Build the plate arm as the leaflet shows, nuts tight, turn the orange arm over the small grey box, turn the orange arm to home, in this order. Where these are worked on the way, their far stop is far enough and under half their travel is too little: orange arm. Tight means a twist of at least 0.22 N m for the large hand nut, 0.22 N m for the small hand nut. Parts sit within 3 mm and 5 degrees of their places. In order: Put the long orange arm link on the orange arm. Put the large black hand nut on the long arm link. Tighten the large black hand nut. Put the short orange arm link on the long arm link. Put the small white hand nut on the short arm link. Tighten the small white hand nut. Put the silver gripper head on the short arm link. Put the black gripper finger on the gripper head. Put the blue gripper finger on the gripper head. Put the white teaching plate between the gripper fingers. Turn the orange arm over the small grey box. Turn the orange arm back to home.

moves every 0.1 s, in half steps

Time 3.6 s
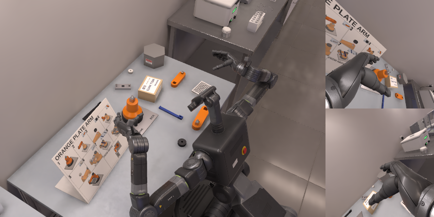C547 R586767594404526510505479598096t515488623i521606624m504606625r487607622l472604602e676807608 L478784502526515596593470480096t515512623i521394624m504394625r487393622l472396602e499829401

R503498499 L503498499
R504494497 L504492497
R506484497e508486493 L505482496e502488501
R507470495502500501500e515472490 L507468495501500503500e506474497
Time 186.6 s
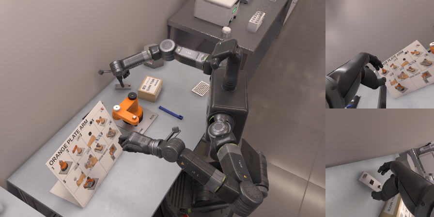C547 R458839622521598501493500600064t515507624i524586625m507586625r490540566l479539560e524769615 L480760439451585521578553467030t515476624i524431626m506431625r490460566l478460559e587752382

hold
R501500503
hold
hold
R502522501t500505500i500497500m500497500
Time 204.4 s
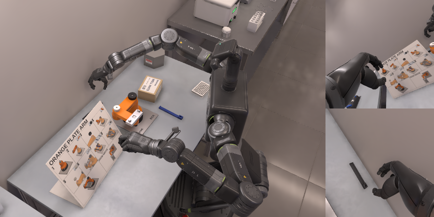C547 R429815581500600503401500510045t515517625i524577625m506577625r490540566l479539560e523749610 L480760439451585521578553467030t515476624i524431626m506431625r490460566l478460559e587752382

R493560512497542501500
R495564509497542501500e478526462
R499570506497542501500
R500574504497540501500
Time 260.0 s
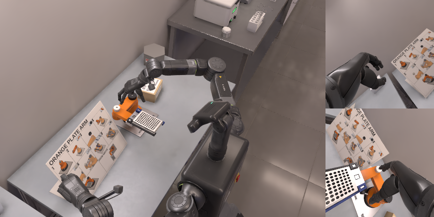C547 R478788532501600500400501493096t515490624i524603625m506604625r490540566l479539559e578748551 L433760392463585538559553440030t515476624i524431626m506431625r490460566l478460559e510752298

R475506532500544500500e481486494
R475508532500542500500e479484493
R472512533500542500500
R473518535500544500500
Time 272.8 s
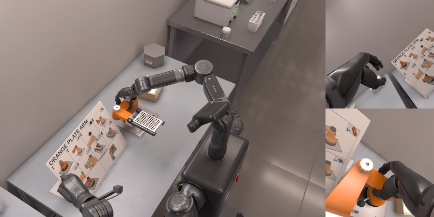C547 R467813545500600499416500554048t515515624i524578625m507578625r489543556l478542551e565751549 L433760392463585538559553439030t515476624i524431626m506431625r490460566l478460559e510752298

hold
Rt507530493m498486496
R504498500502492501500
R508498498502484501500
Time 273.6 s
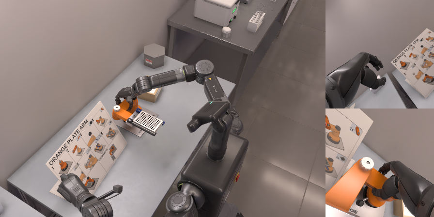C547 R468813545500600500412500548048t517516624i523579626m505579625r489543556l478542551e566751549 L433760392463585538559553439030t515476624i524431626m506431625r490460566l478460559e510752298

hold
hold
R506498497500498500500
Rt503528493i499483497
R506498497500498500500
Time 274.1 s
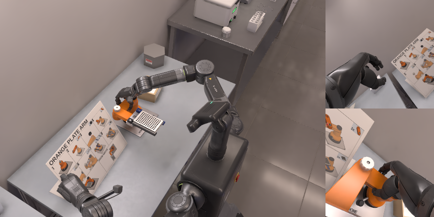C547 R468813545500600500412500547048t517516624i523579626m505579625r489543556l478542551e567752550 L433760392463585538559553439030t515476624i524431626m506431625r490460566l478460559e510752298

hold
Rt502528493
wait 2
Rt501514498i500491499m500492499
Rt501500500i500499500m500499500
Rt500499500i500501500m500501500
R505498498t500498500i500501500m500501500
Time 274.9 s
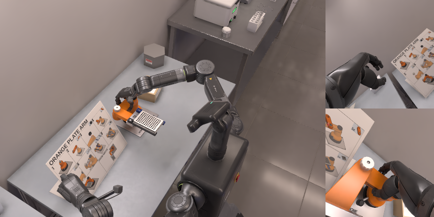C547 R468813544500600500412500547052t517515624i523582626m505581626r489543556l478542551e567752550 L433760392463585538559553439030t515476624i524431626m506431625r490460566l478460559e510752298

Rt500498500i500501500m500501500
Rt500497500i500501500m500501500
R503498499t499491500i500507500m500507499r500499502l501498502
Rt499489500i500512500m501512499r500498506l501498503
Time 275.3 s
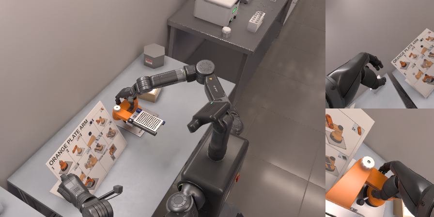C547 R469813544500600500412500547064t516508624i523588626m505587626r490542558l478540552e567752550 L433760392463585538559553439030t515476624i524431626m506431625r490460566l478460559e510752298

Rt499492500i500509499m501509499l501498506
Rt499497500i500501500m501501500
Ri500497500r500500502l500500503
Rr500500502l500500502
R502498501
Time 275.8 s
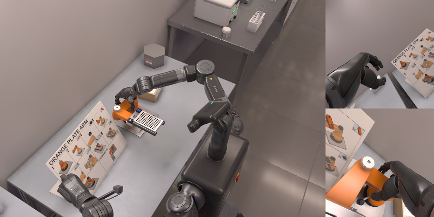C547 R469813544500600500412500547073t515503624i523591626m506591625r490541563l478539558e567751550 L433760392463585538559553439030t515476624i524431626m506431625r490460566l478460559e510752298

Rr500500502l500500502
Rr500500502
hold
Rl501500500
R501496503
R502480501
R503460502e508478498
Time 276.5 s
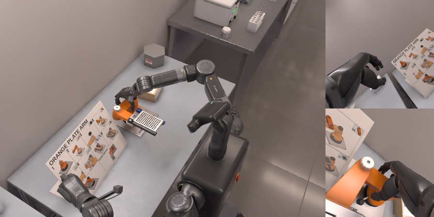C547 R469811544500600500412500547073t515503624i523591625m506591625r490541566l479539560e567751550 L433760392463585538559553439030t515476624i524431626m506431625r490460566l478460559e510752298

R515434502501498503500e521472500
R528418504502496508500e545470505
R550406505508492518500
R569406509513488526500
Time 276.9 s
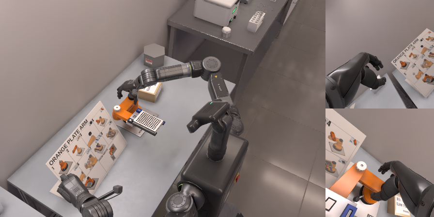C547 R472800545496600501411496545073t515503624i523591625m506591625r490541566l479539560e575746550 L433760392463585538559553439030t515476624i524431626m506431625r490460566l478460559e510752298

R582418509515486531500
R588428511513486535500
R591438510513486535500
R593442511512486532500
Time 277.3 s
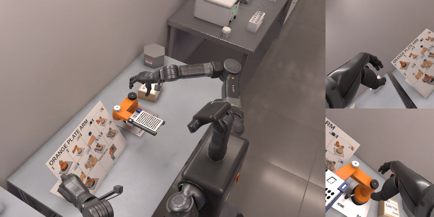C547 R489782547472595511411470534073t515503624i523591625m506591625r490541566l479539560e601751552 L434760392463585538559553439030t515476624i524431626m506431625r490460566l478460559e510752298

R580454508509490525500
R564466509505492516500
R534482505
R511492504499498502500
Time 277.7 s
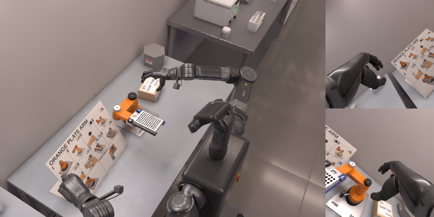C547 R502775548459590513414457527073t515503624i523591625m506591625r490541566l479539560e618758548 L434760392463585538559553440030t515476624i524431626m506431625r490460566l478460559e510752298

hold
hold
hold
hold
hold
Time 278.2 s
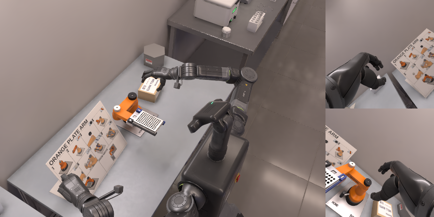C547 R502775548459590513414457528073t515503624i523591625m506591625r490541566l479539560e618758548 L434760392463585538559553439030t515476624i524431626m506431625r490460566l478460559e510752298

R496502503
hold
hold
hold
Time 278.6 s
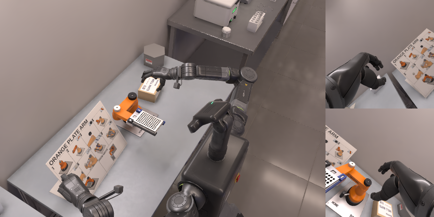C547 R501775548459590513414457528073t515503624i523591625m506591625r490541566l479539560e618758548 L434760392463585538559553439030t515476624i524431626m506431625r490460566l478460559e510752298

hold
hold
hold
hold
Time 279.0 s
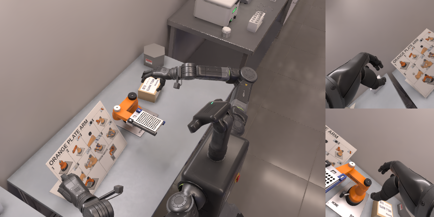C547 R501775548459590513414457528073t515503624i523591625m506591625r490541566l479539560e618758548 L434760392463585538559553439030t515476624i524431626m506431625r490460566l478460559e510752298

hold
hold
hold
hold
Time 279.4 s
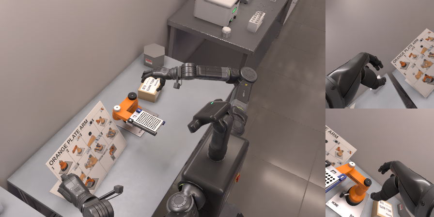C547 R501775548459590513414457528073t515503624i523591625m506591625r490541566l479539560e618758548 L434760392463585538559553439030t515476624i524431626m506431625r490460566l478460559e510752298

done
